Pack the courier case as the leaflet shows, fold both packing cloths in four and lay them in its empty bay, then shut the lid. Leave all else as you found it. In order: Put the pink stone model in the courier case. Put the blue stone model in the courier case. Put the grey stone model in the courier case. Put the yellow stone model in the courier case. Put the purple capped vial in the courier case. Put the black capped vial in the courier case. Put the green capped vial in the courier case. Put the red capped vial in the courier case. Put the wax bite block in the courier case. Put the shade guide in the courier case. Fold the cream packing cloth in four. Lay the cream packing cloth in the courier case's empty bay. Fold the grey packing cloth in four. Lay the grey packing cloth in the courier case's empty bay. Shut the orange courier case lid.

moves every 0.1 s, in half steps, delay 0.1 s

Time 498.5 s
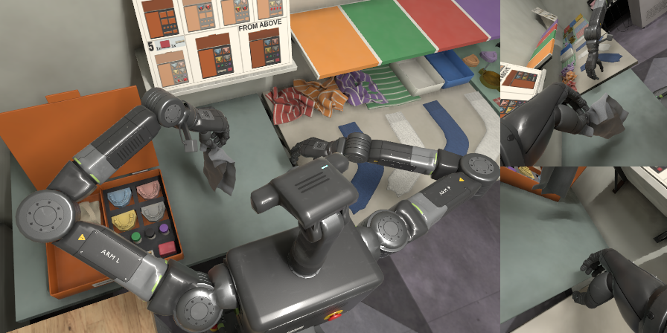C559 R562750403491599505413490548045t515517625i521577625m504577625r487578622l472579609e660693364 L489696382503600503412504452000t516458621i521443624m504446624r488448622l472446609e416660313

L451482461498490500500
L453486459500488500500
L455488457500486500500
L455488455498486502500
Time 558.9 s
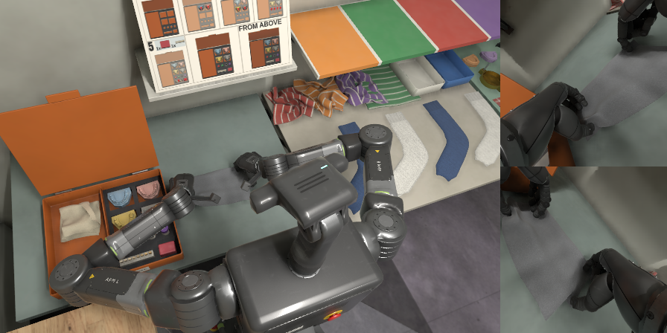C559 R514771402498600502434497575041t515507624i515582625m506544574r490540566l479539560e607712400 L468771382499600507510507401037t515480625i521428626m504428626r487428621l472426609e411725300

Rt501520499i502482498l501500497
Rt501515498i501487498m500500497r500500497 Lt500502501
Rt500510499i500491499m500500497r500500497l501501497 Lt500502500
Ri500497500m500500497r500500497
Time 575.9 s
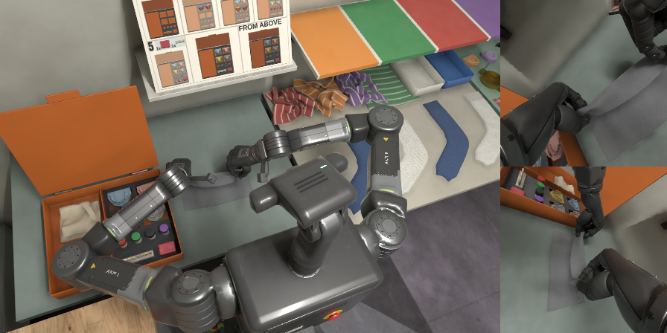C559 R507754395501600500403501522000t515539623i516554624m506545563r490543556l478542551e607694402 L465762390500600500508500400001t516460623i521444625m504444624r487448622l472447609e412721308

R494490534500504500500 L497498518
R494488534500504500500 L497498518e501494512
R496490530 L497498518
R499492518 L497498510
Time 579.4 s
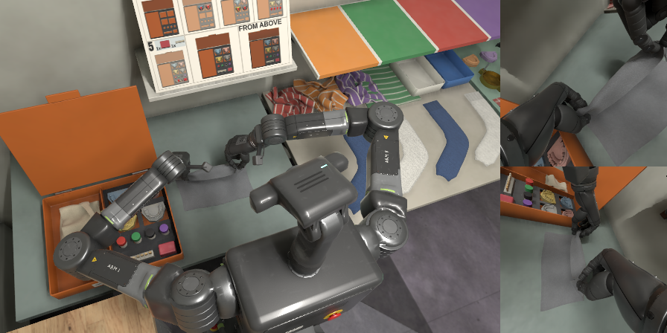C559 R506750399505599489404507527000t515539623i516554624m506545563r490543556l478542551e605691402 L464761393503599491503490401001t516460623i521444625m504444624r487448622l472447609e413718312

R509512479494498498500 L505506490496502500500
R509514479492496497500 L505506490496502500500
R507516480492498497500 L505508492496502498500
R505516484494498498500 L502508494494502498500
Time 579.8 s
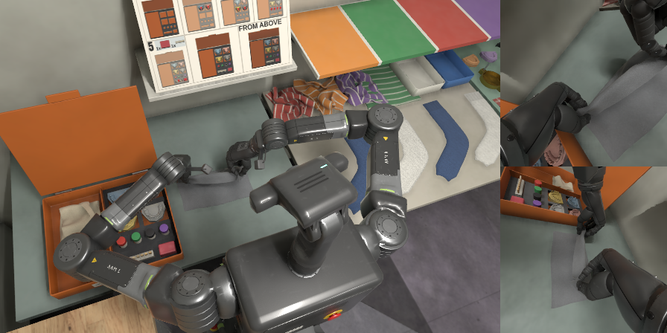C559 R508753394506599484404510524000t515539623i516554624m506545563r490543556l478542551e606693402 L465762392504599488501488401001t516460623i521444625m504444624r487448622l472447609e413719312

R505518484494498498500 L503508492
R505520484494498500500 L503506492496500498500
R507520484494500500500 L503506492496500498500
R507518486494500498500 L504506494496502498500
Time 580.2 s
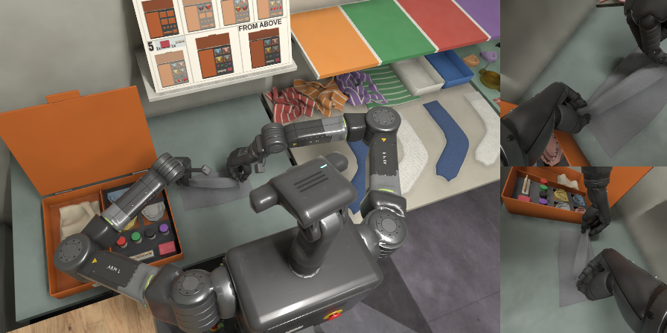C559 R509758391508598480403512523000t515539623i516554624m506545563r490543556l478542551e606695402 L465765390506599484500484401001t516460623i521444625m504444624r487448622l472447609e413719311

R505518488494498498500 L504506494496502500500
R505520488494498498500 L504506494496502500500
R505518490494498500500 L502506494496502498500
R503516492496500500500 L502506494496500498500
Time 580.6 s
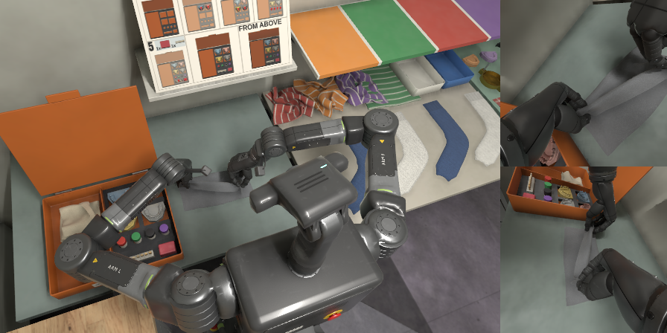C559 R510762388510597476403515521000t515539623i516554624m506545563r490543556l478542551e606698402 L466766389506598481498481402001t516460623i521444625m504444624r487448622l472447609e413720312

R502516494496500500500 L502506494496500498500
R504518494494498498500 L502504496496502500500
R504518494494498498500 L502504496496502500500
R503516492 L502504496
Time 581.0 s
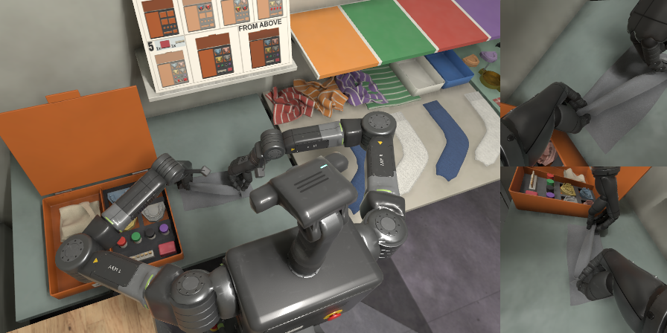C559 R510766387511595472403517520000t515539623i516554624m506545563r490543556l478542551e606701402 L466768388507597478497478402001t516460623i521444625m504444624r487448622l472447609e413720312

R502508494498500500500
hold
L500498498
hold
hold
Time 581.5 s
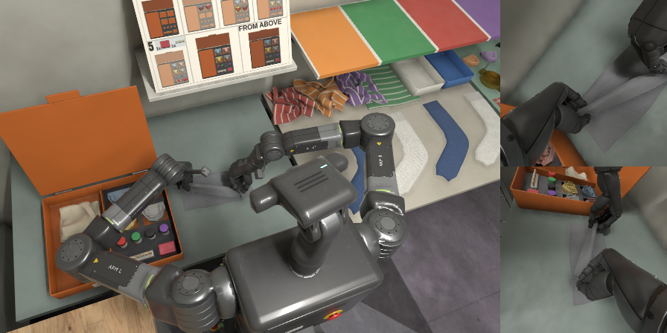C559 R511768387511595471403517519000t515539623i516554624m506545563r490543556l478542551e605702402 L466769388508597477497478403001t516460623i521444625m504444624r487448622l472447609e413721312

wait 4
L502494500496500498500
L502492500492502495500
L500490502492502497500
L500490502492500497500
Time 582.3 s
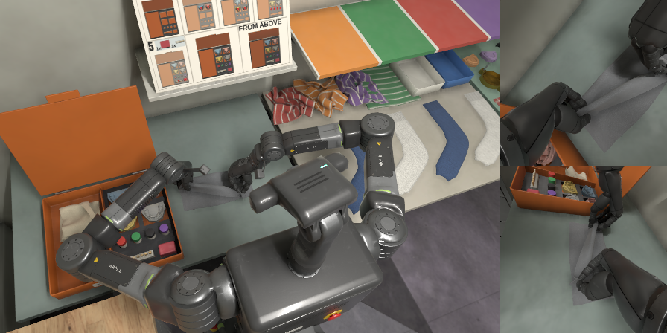C559 R511768387511595471403517519000t515539623i516554624m506545563r490543556l478542551e605702402 L466768388509596475496475403001t516460623i521444625m504444624r487448622l472447609e414720312

L502490502490500497500
L502490500490500497500
L500488502492500497500
L500490502492500497500
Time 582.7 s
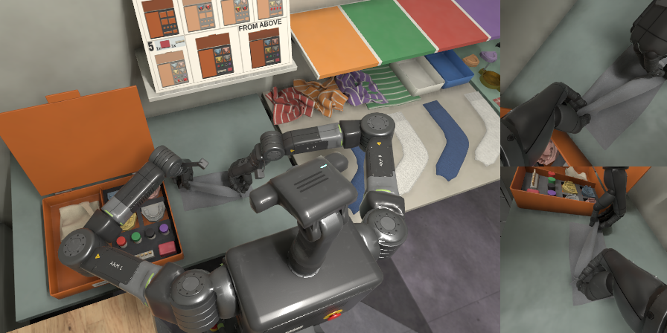C559 R511768387511595471403517519000t515539623i516554624m506545563r490543556l478542551e605702402 L466766388511594468496469405001t516460623i521444625m504444624r487448622l472447609e415719315

L502494500494500498500
R502498498
hold
hold
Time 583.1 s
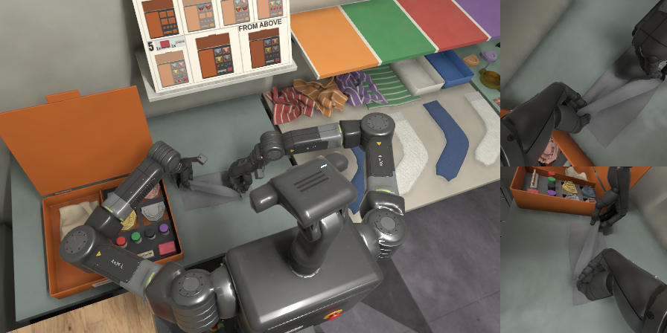C559 R511768387511595471403517519000t515539623i516554624m506545563r490543556l478542551e605702402 L466765388513593464495465407001t516460623i521444625m504444624r487448622l472447609e415719317

L501498492
L499498486t500503500i500497500m500494501r500492501l499492502
L499498482t499519502i500482501m500483502r500481502l498481502
L501498482t499529501i500475500m500479501r500470500l500472500
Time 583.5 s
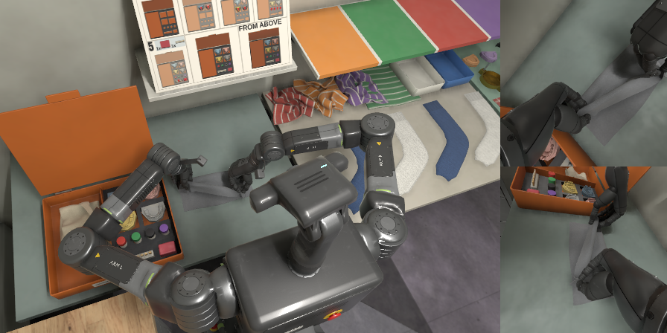C559 R511768387511595471403517519000t515539623i516554624m506545563r490543556l478542551e605702402 L466765387512593465495465406003t516461623i521443625m504442625r487445622l471443610e415719315

L501496482t499527501i500476500m500478500r501478499l500478499
L501496484i500486499m500485499l500486499
Lm500492500r500493499l501492499
L502498496
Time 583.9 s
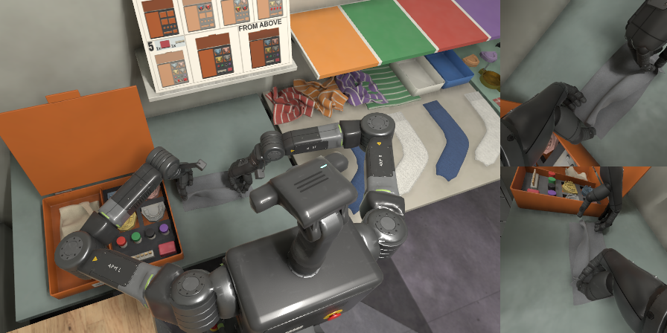C559 R511768387511595471403517519000t515539623i516554624m506545563r490543556l478542551e605702402 L466765383512593465495465406057t515489624i521417625m504417625r488419622l471417610e413719313

hold
hold
R506496498
R510496497t500500499i500501500m500500502r500499502l500499501
R512496497t500488501i499513501m500500504r500498506l501498506e508492501
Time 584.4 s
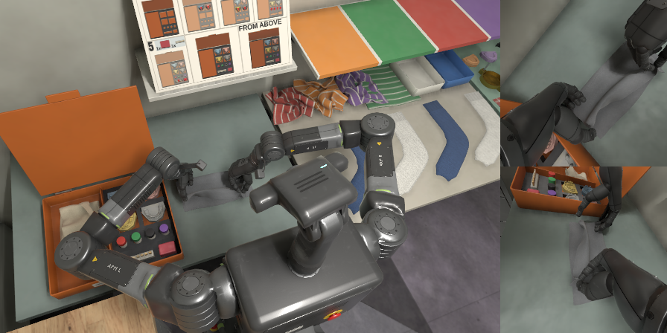C559 R511768386511595471403518519000t515539623i516554624m506545563r490543556l478542551e606702402 L466765383513593465495465407060t515491624i521416625m504416625r487415621l472414609e413719313

R512496497t500479501i499521501m500499509l501498505
R510496497t500480502i499520501l501499507 L500498498
R510496499i499512500r500500502
Rm500500503r500500502
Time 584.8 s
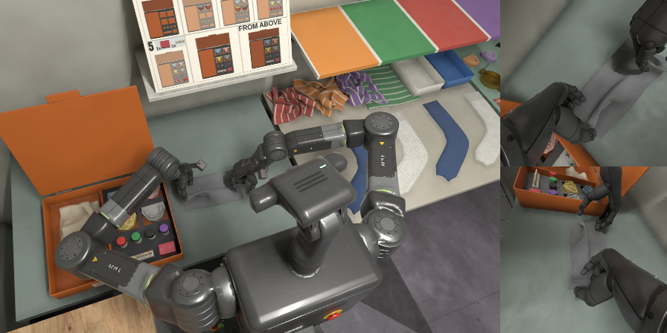C559 R513767386511595471403517520020t515522624i516572625m506544571r490541562l479539556e608701402 L466765383512593465495465407060t515491624i521416625m504416625r487415621l472414609e413719313

Rr500500502
Rm500500502r500500502
Rr500500502
R502498498r500500502
R504488498504500500500
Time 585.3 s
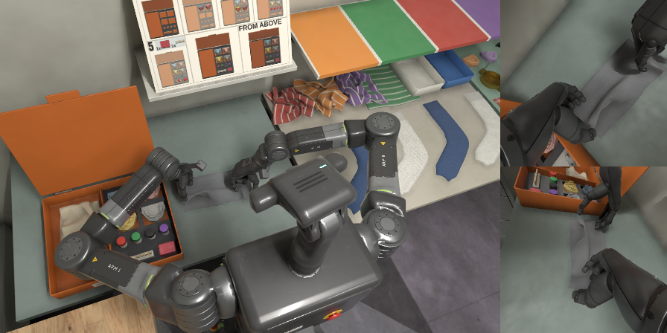C559 R514767386511595471403517519028t515517625i515576625m506543574r490540565l479540559e608701402 L466765383513593465495465407060t515491624i521416625m504416625r487415621l472414609e413719313

R504478498508502503500
R506472500510504503500
R506474500508504503500
R504474502508502503500
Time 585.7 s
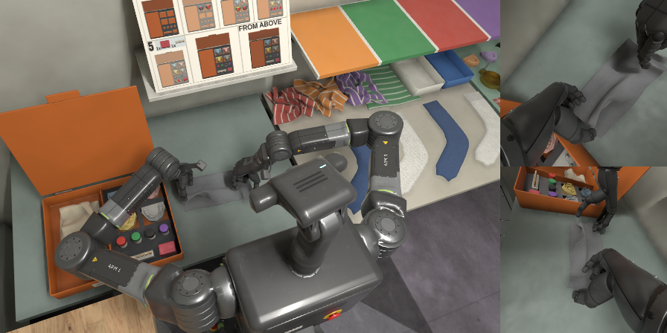C559 R514764386510596475404515522028t515517625i515576625m506543574r490540566l479540559e610699401 L466765383513593465495465407060t515491624i521416625m504416625r487415621l472414609e413719313

R504476502510502503500
R504484500
hold
hold
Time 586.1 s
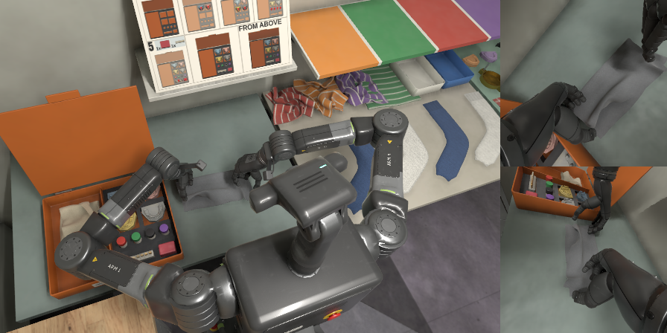C559 R515759387508598480404513524028t515517625i515576625m506543574r490540566l479540559e612696401 L466765383513593465495465407060t515491624i521416625m504416625r487415621l472414609e413719313

hold
R514494503502502502500 L506492500506506500500t500493500i500506500m500506500r500506500l501505500e498492498
R526490506504506502500 L512488501510512501500t500488500i500511500m500511500r500511500l501511500
R534488508506506502500 L514486499512514501500t500487500i500512500m500512500r500512500l500511500
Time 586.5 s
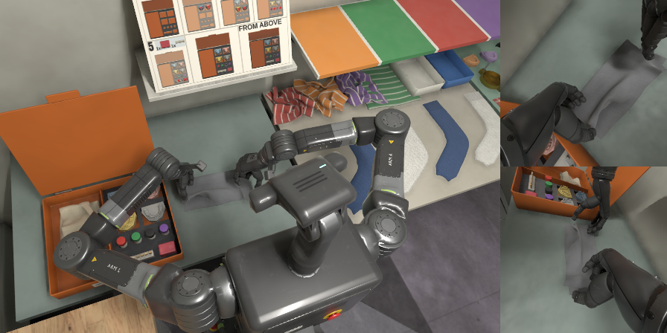C559 R517759388507598481404512525028t515517625i515576625m506543574r490540566l479540559e613696401 L466764384511594467492467406054t515488624i521419625m504418626r487418621l473416610e413719312

R534490508506506502500 L514488499512514499500t500489500i500512500m500512500r500512500l500510500
R534490508506506502500 L512488501512514499500t500490500i500512500m500512500r500512500l500511500
R534492508506506502500 L512488501512514499500t500491500i500511500m500511500r500511500l500511500
R536492508504506502500 L512488501514514501500t500491500i500505500m500506500r500505500l500505500
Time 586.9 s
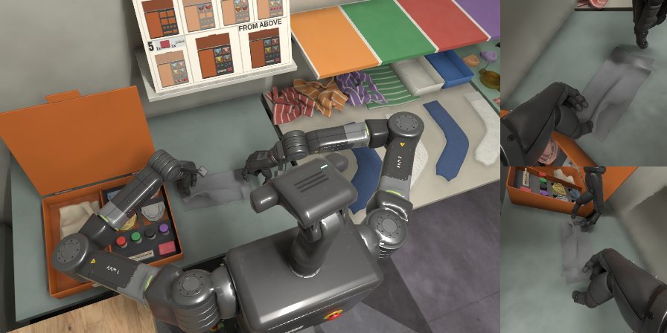C559 R524757390504599485405509530028t515517625i515576625m506543574r490540566l479540559e621695398 L469762384508596474482476405025t515474624i521434625m504434626r487434622l473431610e412718311

R534490508504506502500 L512488501512514501500t500496500i500504500m500504500r500504500l500504500
R534490508506506502500 L514492501510518499500t500497500
R532490508506506502500 L516496501508522501500t500497499i500504499m500503499
R532490508506506502500 L518498501506524500500t500499500i500501500m500501500
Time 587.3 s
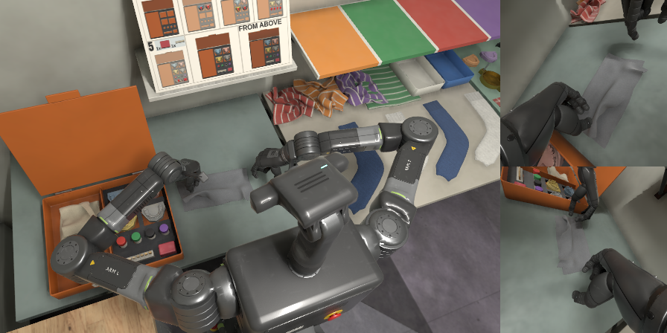C559 R531755392502599489406506535028t515517625i515576625m506543574r490540566l479540559e629695394 L471761385506598481471484406013t515468625i521440625m504439626r487439622l472436610e412718310

R532490508506506502500 L520498503506524500500
R532492508504506502500 L518498505506524500500m500499500
R532492508504506502500 L518500503506524500500
R534490508506504502500 L518500503506524500500
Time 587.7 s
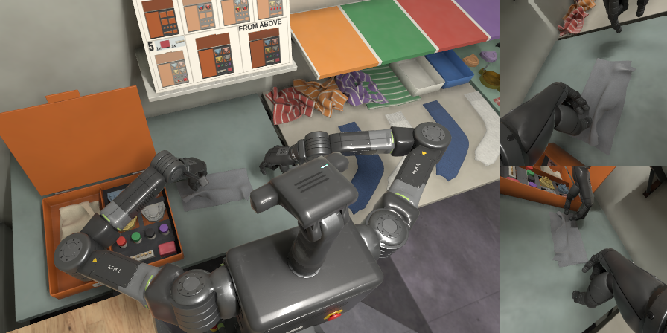C559 R537754395499600492408503539028t515517625i515576625m506543574r490540566l479540559e637694389 L475761386502599485454487412012t515467624i521440625m504440625r487439622l472437610e413719312

R534490508506504500500 L518500503506524502500
R532490506506506500500 L518498503506524500500
R532492506506506502500 L518498501506524500500
R534490506504506502500 L518498501506524500500
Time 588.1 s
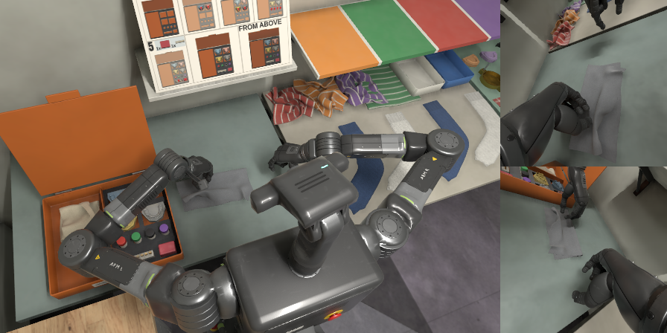C559 R544752397498600496410500543028t515517625i515576625m506543574r490540566l479540559e644694384 L479761387499599489439490421012t515467625i521440625m504440625r487439622l472437610e414720314

R534488506504506502500 L518500501506524500500
R532488508506506502500 L516500503506524500500
R532490508506506502500 L516500505506524500500
R532492508506506502500 L516498505506524500500
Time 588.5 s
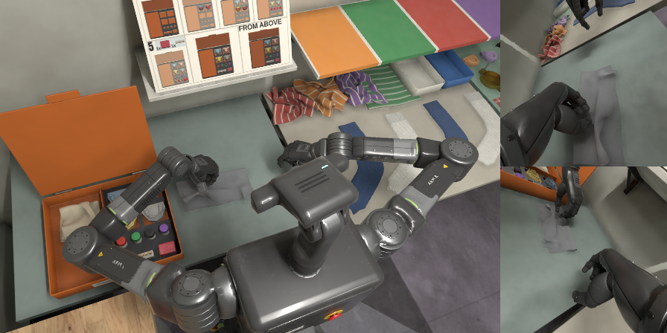C559 R551750399496600500412496547028t515517625i515576625m506543574r490540566l479540559e651694377 L482762388497600493426493433012t515467625i521440625m504440625r487439622l472437610e416721317

R530492508504506502500 L516498503506524502500
R520494505 L510500501
R506496502502502500500 L504500498502504500500
hold
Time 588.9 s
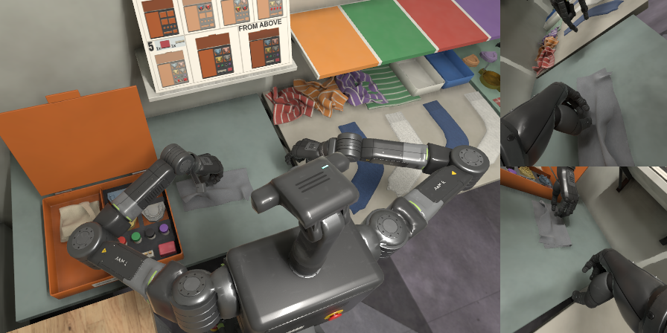C559 R556749401494600503413494549028t515517625i515576625m506543574r490540566l479540559e656694371 L485762389495600497418494443012t515467625i521440625m504440625r487439622l472437610e417721320

R498498498
hold
hold
R498498498 L498498498
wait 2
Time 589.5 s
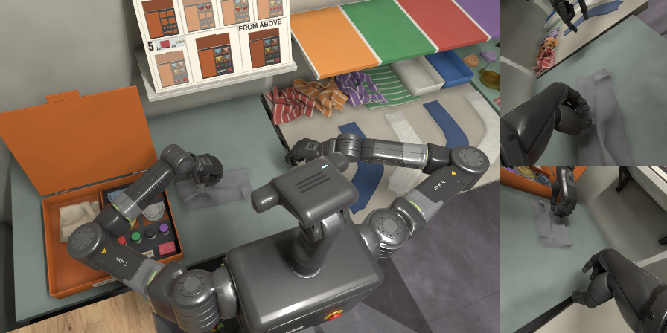C559 R556749401494600503413494550028t515517625i515576625m506543574r490540566l479540559e656694371 L485762389495600497418495443012t515467625i521440625m504440625r487439622l472437610e417721319

hold
L506506498500510500500
L512516499500518500500e507502513
L518522501500520500500
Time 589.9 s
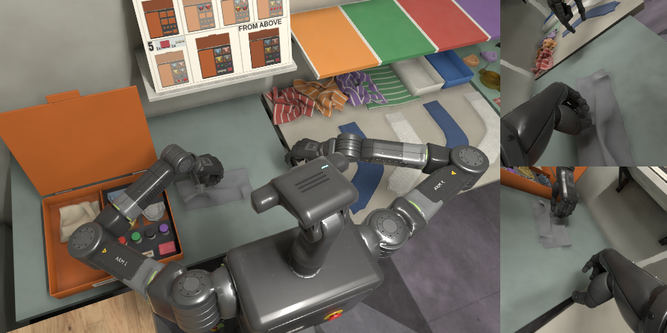C559 R556749401494600503413494550028t515517625i515576625m506543574r490540566l479540559e656694371 L486763389495600498415495447012t515467625i521440625m504440625r487439622l472437610e418722320

L516520503500520500500
L514518501500516500500
L510514499500512500500
L506512498
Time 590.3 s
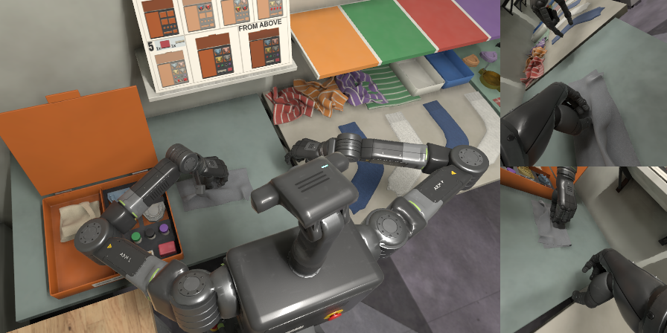C559 R556749401494600503413494550028t515517625i515576625m506543574r490540566l479540559e656694371 L489767390495600498409494458012t515467625i521440625m504440625r487439622l472437610e420723323

L502508498
L500506498
L498506500
L498506500
